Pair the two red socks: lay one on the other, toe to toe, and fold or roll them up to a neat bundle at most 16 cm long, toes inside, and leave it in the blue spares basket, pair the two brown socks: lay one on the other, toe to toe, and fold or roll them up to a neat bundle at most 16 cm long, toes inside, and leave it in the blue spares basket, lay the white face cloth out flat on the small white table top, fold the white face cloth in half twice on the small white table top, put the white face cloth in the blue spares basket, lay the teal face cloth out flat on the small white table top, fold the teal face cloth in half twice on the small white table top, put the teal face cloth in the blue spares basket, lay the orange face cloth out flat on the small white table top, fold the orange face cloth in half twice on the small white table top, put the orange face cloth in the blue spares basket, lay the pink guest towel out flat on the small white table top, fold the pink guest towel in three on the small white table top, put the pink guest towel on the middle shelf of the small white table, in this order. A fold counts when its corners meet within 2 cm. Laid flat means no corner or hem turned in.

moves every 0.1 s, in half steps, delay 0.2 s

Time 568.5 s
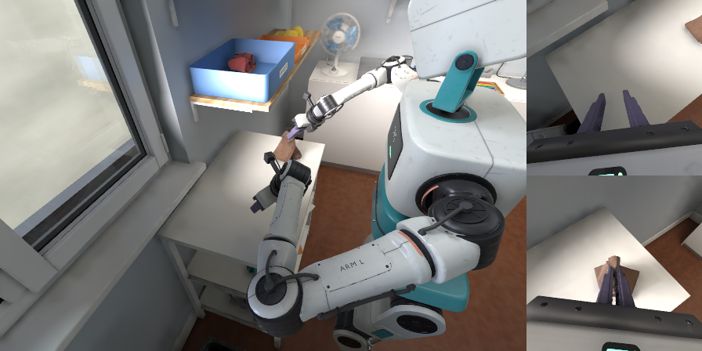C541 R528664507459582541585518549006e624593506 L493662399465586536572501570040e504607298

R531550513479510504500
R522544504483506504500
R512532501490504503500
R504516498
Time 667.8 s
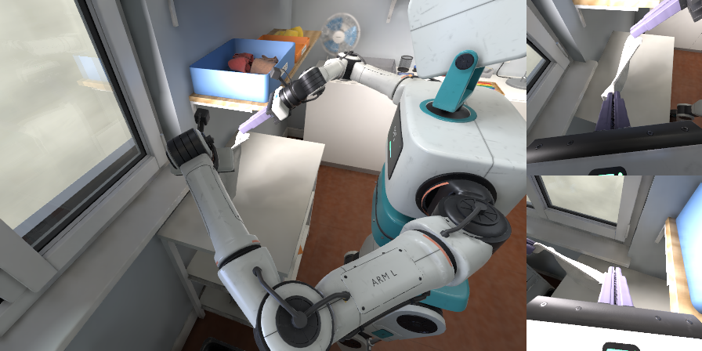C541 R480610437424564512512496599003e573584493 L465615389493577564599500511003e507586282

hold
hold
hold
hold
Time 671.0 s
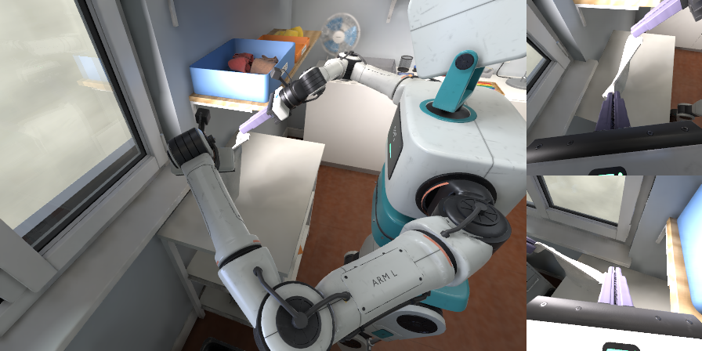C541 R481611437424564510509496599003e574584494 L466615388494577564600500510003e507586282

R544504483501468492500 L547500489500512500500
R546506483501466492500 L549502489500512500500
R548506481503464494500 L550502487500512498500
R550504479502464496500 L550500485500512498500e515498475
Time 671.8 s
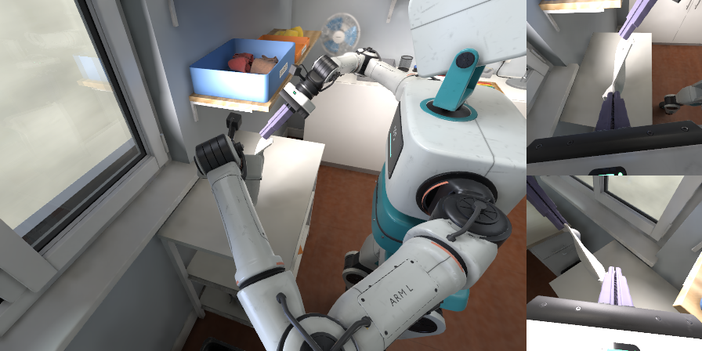C541 R499612429433570476463496593003e593584503 L485615383503577564600501495003e512587272

R556506480500464498500 L554504484502512500500
R556510482500464498500 L558504484502512500500
R556508482500466500500 L558504482502512498500
R558506480498466502500 L556504482502512498500
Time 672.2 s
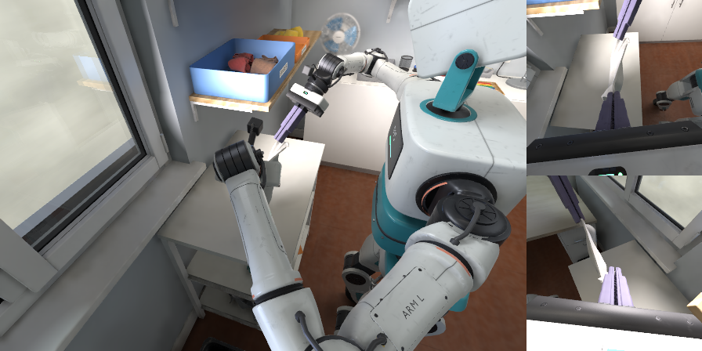C541 R510613424442571461441496580002e601586505 L497616379508576564599501487003e516587267

R560506480498464502500 L556506480504512498500
R561506478498464502500 L559506478504510498500
R561506478496466502500 L561506478506510497500
R560508480496468502500 L558506480506510497500
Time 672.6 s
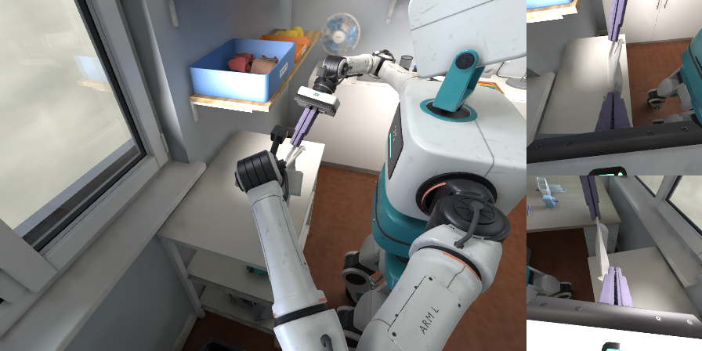C541 R525615419455570445420495560002e611588507 L512617374514575565598500478003e524588259

R550508483496472502500 L550508483504508498500
R536506488498480502500 L536506488502506498500
R517504494500488500500 L517502492502504498500
L504500496
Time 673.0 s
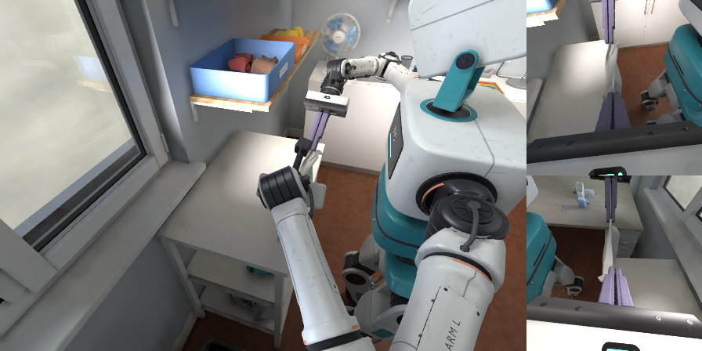C541 R535616415465567434410496543002e616590507 L522619371518573566596500473003e529589254

hold
R502500502500500500500
hold
hold
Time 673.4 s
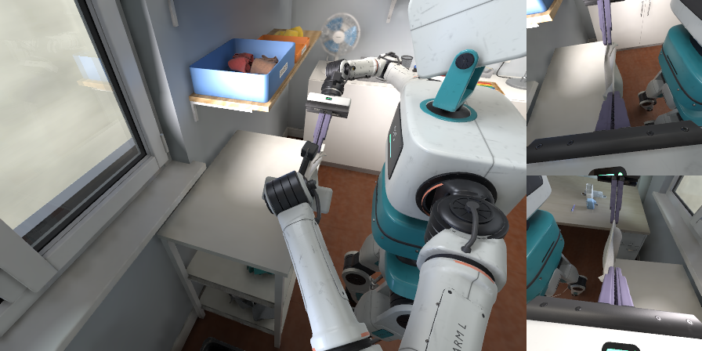C541 R537617414469567432408496539002e616590507 L525619370520572567596500471003e531589253

hold
hold
hold
hold
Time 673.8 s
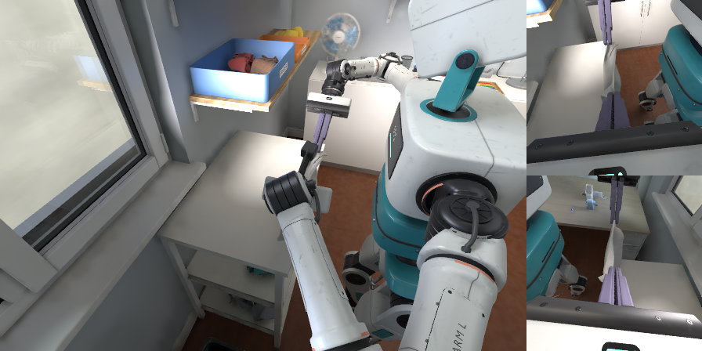C541 R537616414468566432408496539002e616590507 L525619370520572567596500471003e531589253

hold
hold
hold
hold
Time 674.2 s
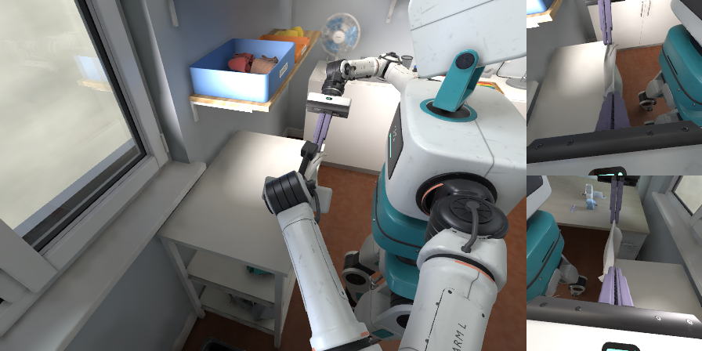C541 R537616414468566432408496539002e616590507 L525619370520572567596500471003e531589253

hold
hold
hold
hold
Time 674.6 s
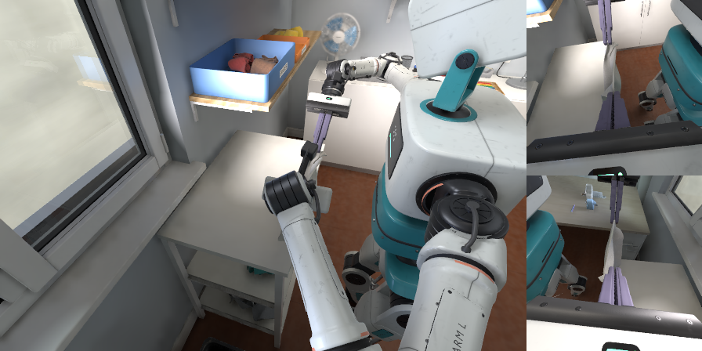C541 R537616414468566432408496539002e616590507 L525619370520572567596500471003e531589253

hold
hold
hold
hold
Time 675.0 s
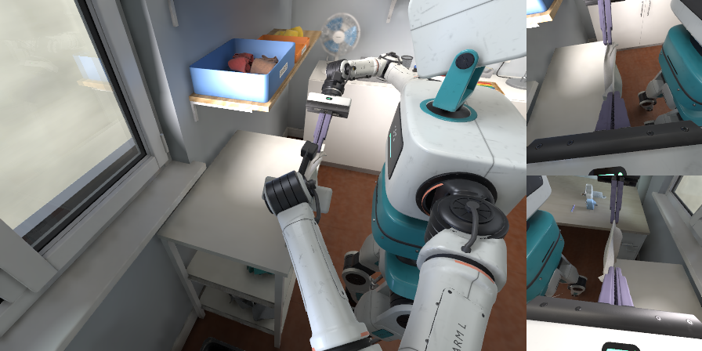C541 R537616414468566432408496539002e616590507 L525619370520572567596500471003e531589253

hold
hold
hold
hold
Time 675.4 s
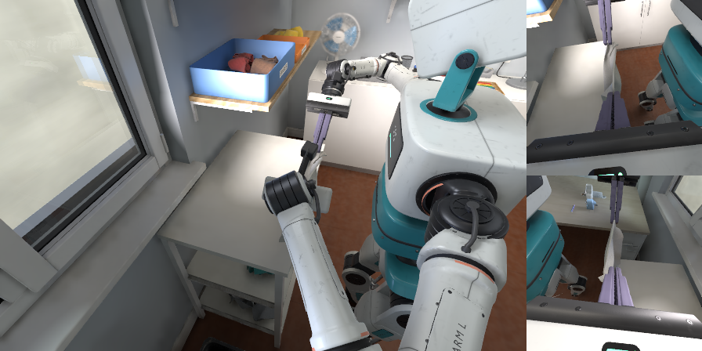C541 R537616414468566432408496539002e616590507 L525619370520572567596500471003e531589253

hold
hold
hold
hold
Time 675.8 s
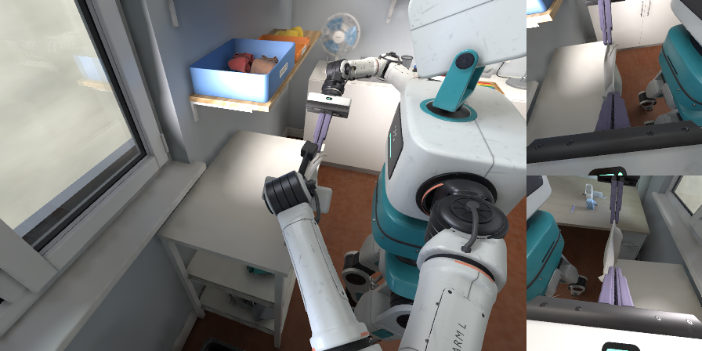C541 R537616414468566432408496539002e616590507 L525619370520572567596500471003e531589253

hold
hold
hold
hold
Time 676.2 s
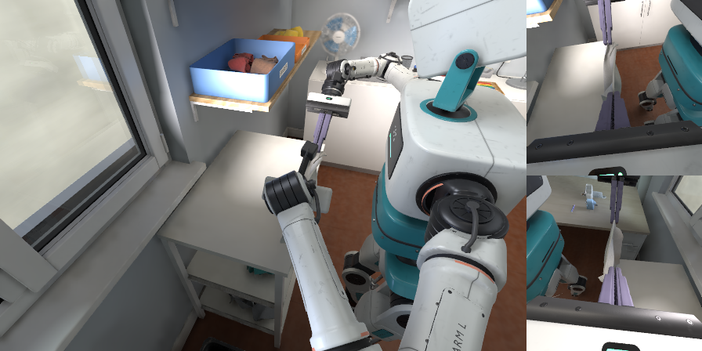C541 R537616414468566432408496539002e616590507 L525619370520572567596500471003e531589253

hold
hold
hold
hold
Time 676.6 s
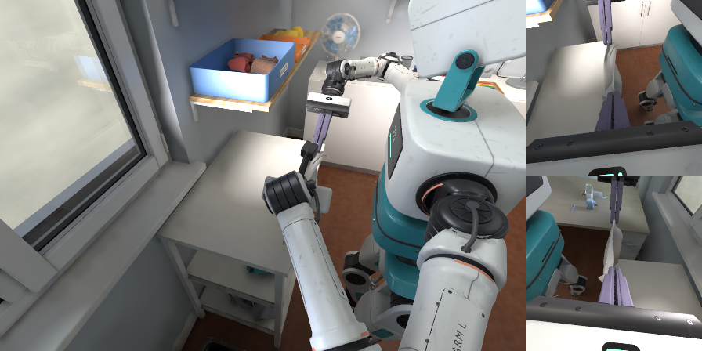C541 R537616414468566432408496539002e616590507 L525619370520572567596500471003e531589253

hold
hold
hold
hold
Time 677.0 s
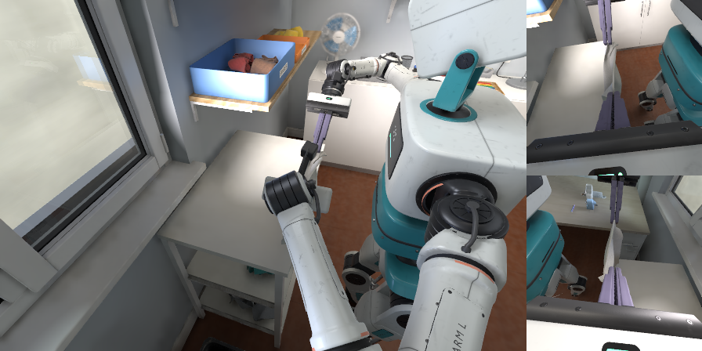C541 R537616414468566432408496539002e616590507 L525619370520572567596500471003e531589253

hold
hold
hold
hold
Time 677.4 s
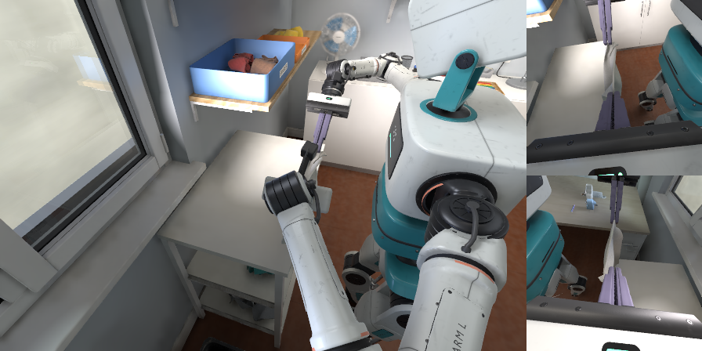C541 R537616414468566432408496539002e616590507 L525619370520572567596500471003e531589253

hold
R492498501500508500500 L490496501
R479496504500518500500 L480494502498498502500
R471492507502526500500 L470492503498494502500
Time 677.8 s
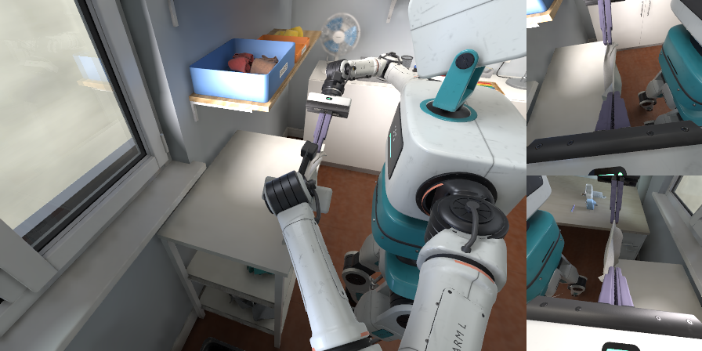C541 R537616414466566433409496541002e616590507 L524619370520572567596500472003e530589254

R465490506502532500500 L463490506498492500500
R457490507500534500500e484486500 L459490506498492500500
R453492509498534500500 L455492505498490502500e485492512
R451492511500536500500 L449494507500488502500e489490509
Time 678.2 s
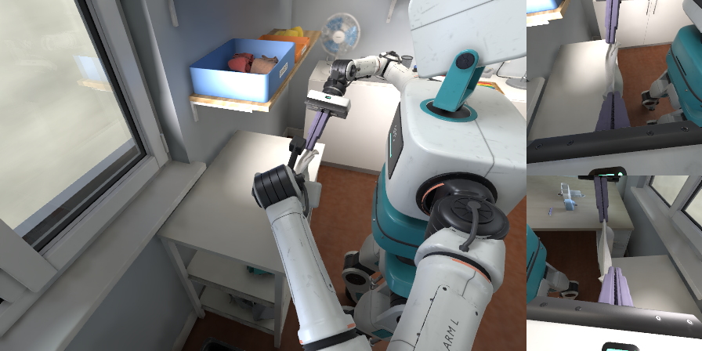C541 R530615415455567441419496558002e615589507 L517617371517573566597499476003e528589256

R448494513500536502500 L445494508500488502500
R444496512500536502500 L443498508500486500500
R440496514500536502500 L441500510500484500500
R436494513500536502500 L438498512500484500500
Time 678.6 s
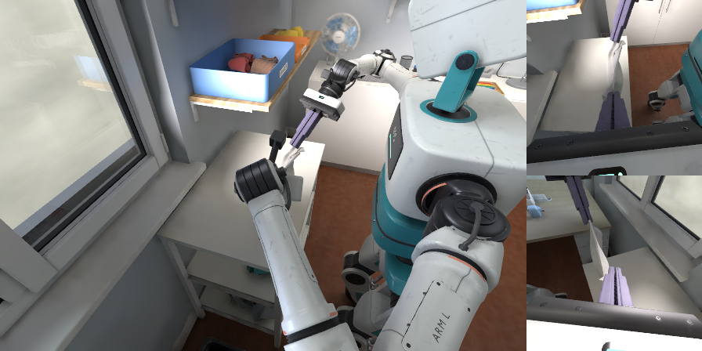C541 R519614418441566455436496577002e609587507 L506616373511574567599500484003e524588258

R436494513498536502500 L436494511500484502500
R434496517498536502500 L432496513500482502500
R429498523500536502500e438494479 L428496516500480500500
R425500524500534502500 L421498520500478500500
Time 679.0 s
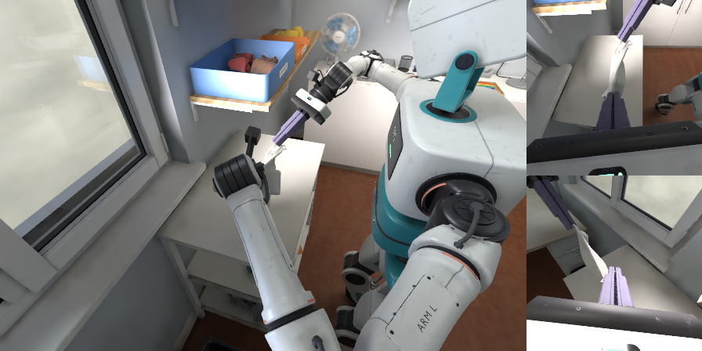C541 R505613421430566471459496591002e596586504 L492615376503574567600500495003e520588263

R419502526500534504500 L417500521500478502500
R413504525500534504500 L413502523500476502500
R409504524499534506500 L407502522502474502500e474492535
R409504526501532506500 L405504524504472502500
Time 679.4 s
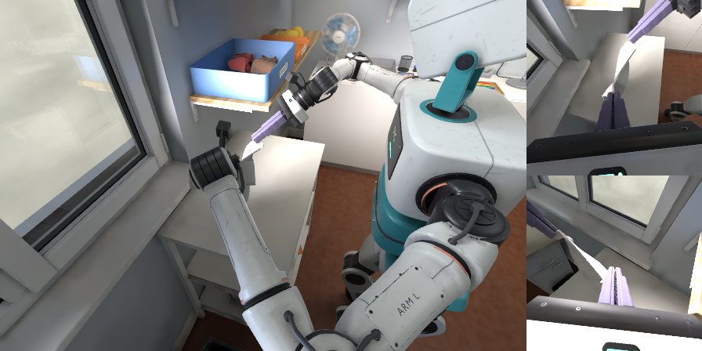C541 R488613427424564490484496599002e582586499 L475615381493574567599500511003e514588269

R410504529501530506500e444502458 L405506524504472502500
R412504531501528506500e452504459 L403504524506472503500
R412506533501526508500e454502459 L401500526506470503500
R412510531501524508500e455508455 L403502526506470503500e485500527
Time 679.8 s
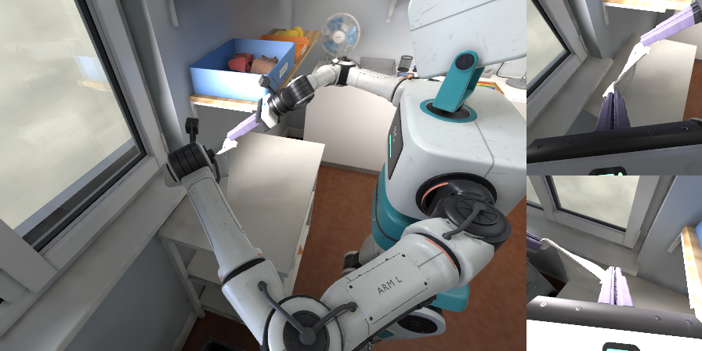C541 R468614433421561509508496600002e568587489 L454616387480573565595500530003e509587278

R419514527501522506500e457512451 L411510523504472504500e481498546
R444534520500516502500e472518465 L440530514500482502500
R475558509500508498500e486524480 L475554503496492500500
R511574495499500490500 L513572493490504497500
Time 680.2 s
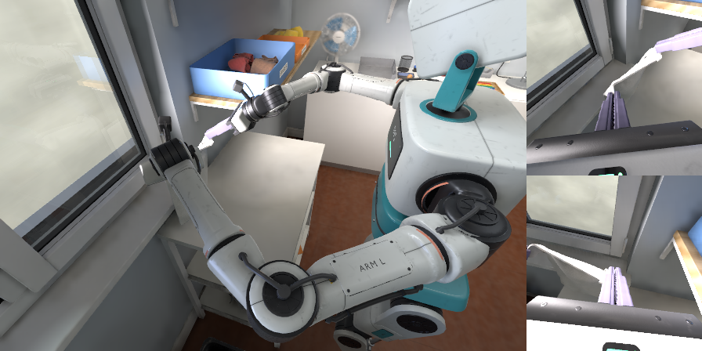C541 R450616439422558523525496597002e558589479 L434618392466571562588499548003e504587289

R540584486496494483500 L541582488485514492500
R554582484496492481500 L556584484483518492500
R556580484496490479500 L560580480483522492500
R558576480496490479500 L560574482483524492500
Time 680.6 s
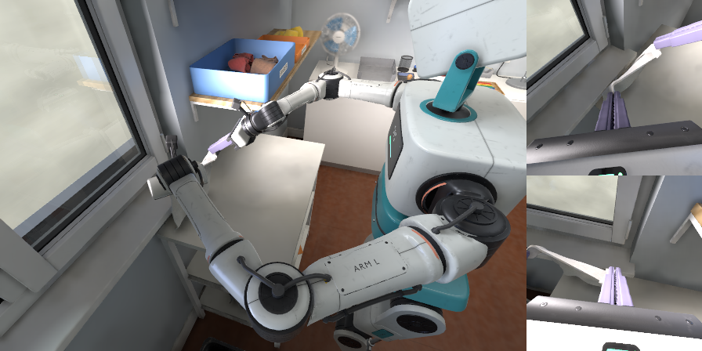C541 R455635437427565520523496597002e558596479 L440637390473578557591501542003e504592290

R561572476496492481500 L562572485483526492500
R563570479498492482500 L568570483483528494500
R562570481498492482500e513518509 L573570480482528496500
R565566479498492482500e515516512 L573566478482528496500
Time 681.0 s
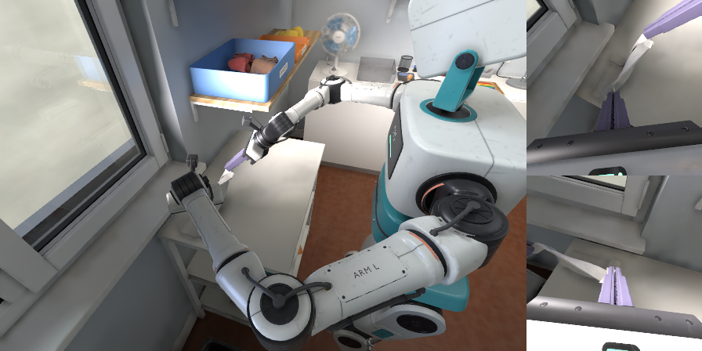C541 R466649433435575514516496599002e561600481 L452651387486585551596501526003e504595289

R567564479498490482500e515518510 L575564478482528496500
R569560479498490484500e515516510 L575560480484526498500
R573560478498492482500 L575560480484524500500
R575556478498492482500 L575558476482522500500
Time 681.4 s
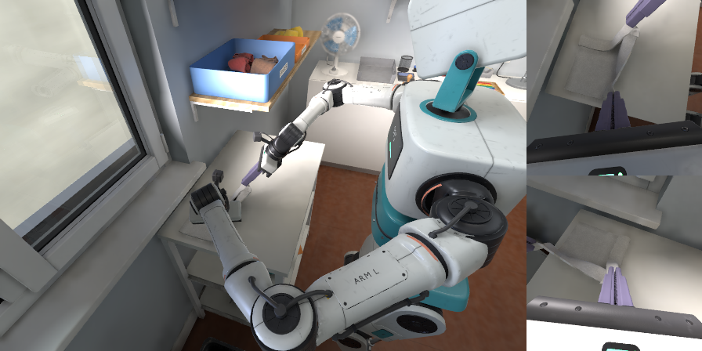C541 R480663428444583509509496600002e565604484 L469666382497591541600501505003e506599286

R577554478500490482500 L575556472482520500500e502502496
R579550478500490484500 L577550474484518500500
R581546474500490484500 L579542478484518500500
R581536473500490486500 L583534475486518500500
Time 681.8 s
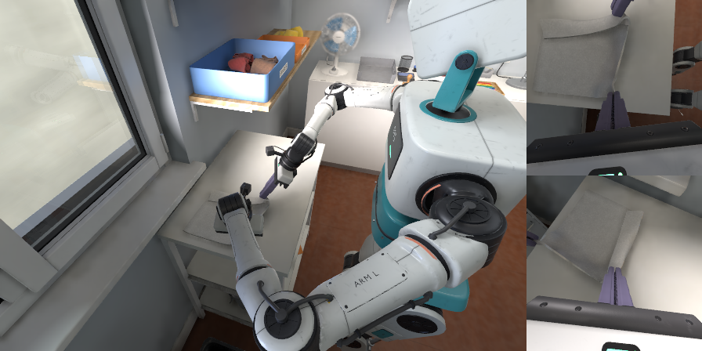C541 R496676423455589504502496600002e568608485 L485679376501596529599502489003e507601284

R577526474499490488500e508508503 L583524473488518503500
R565518479501492490500 L571514475492516501500
R546512485501494492500 L552508481494512499500
R525508491 L527504491
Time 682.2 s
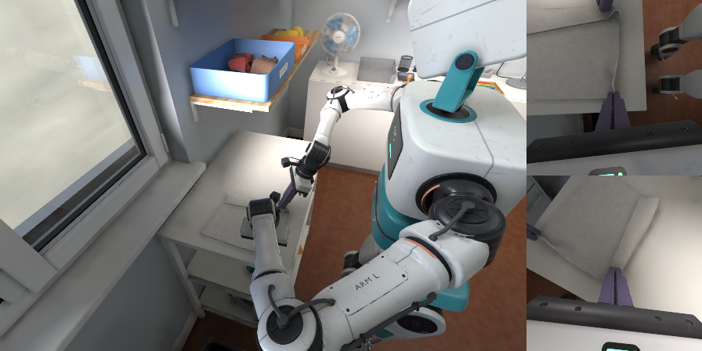C541 R513683417463593501494497600002e571612486 L503685370503598519597502476003e508602282

hold
hold
hold
hold
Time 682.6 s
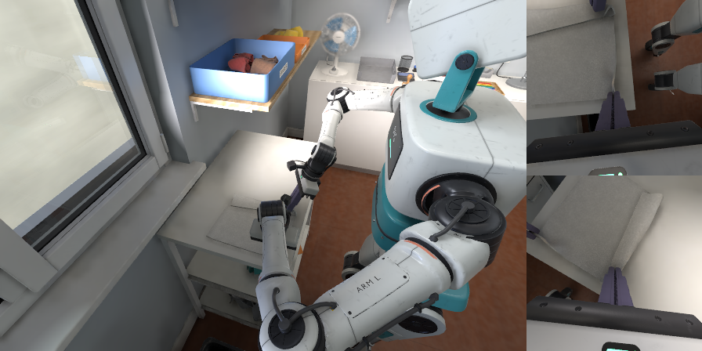C541 R518684415466594501492496600002e571613486 L508686368504598517596501473003e509602281

R498498502500500500514
R498496502500500500527
R498496504
R498496504
hold
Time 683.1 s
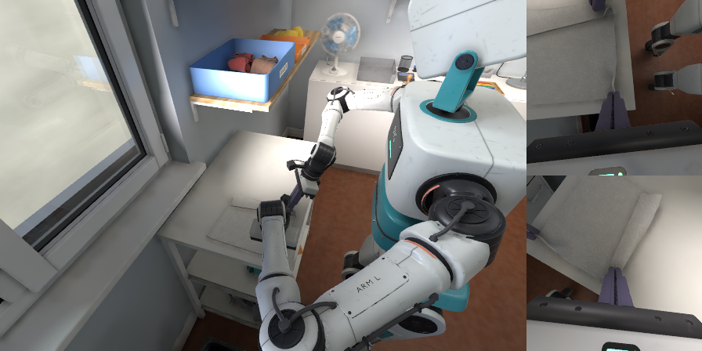C541 R518684415466594501493497600002e571613486 L508686368504598517596501473003e509602281

hold
hold
hold
hold
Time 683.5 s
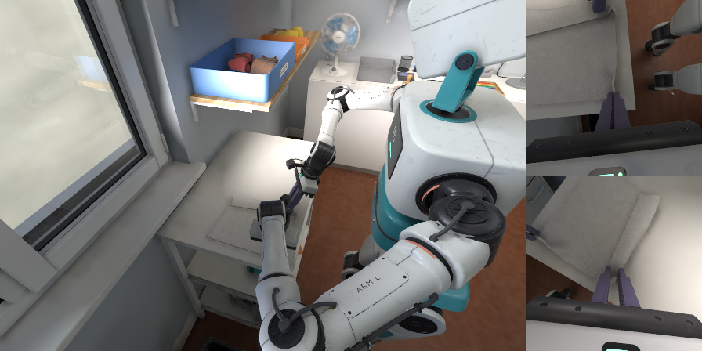C541 R517683416466594501493496600028e571612487 L508686368504598517596501473003e509602281

hold
R500484502500502502500
R498466504500502504500
R489454511499508506500
R478450518501514508500
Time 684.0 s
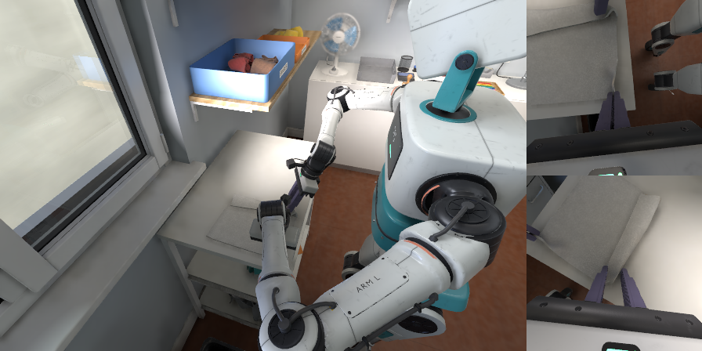C541 R517682416465594501493496600029e571612487 L508686368504598517596501473003e509602281

R465462524501520506500
R455476525500522504500e488484497
R460486520500518502500
R472492513500514502500
